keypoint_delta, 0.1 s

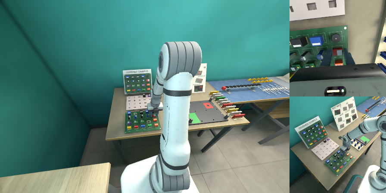R 76 632 483, 0 100 0, 99 0 11, 36. Camera 1470, 0 67 75, 100 0 0

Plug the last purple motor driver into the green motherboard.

R500480499500500500500500500
